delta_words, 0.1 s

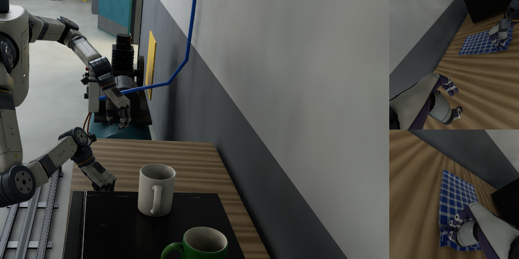R -201 841 1377, 0 100 0, 97 0 -26, 0, tips 14 35 125, 24 49 125, 8 49 126, -10 40 60, -21 40 55. L -215 706 1708, 0 100 1, -86 0 50, 32, tips 15 -23 124, 24 -70 125, 6 -70 125, -10 -40 66, -22 -39 59. Base. Camera 860, 5 38 93, 99 -12 0

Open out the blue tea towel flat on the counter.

R down 3 near 1 tipaway 0 open 1t503522492i497491496m498491495r500501498l500500498 L right 1t500500500i500501500m500501500r500500500l500500501 B500500500
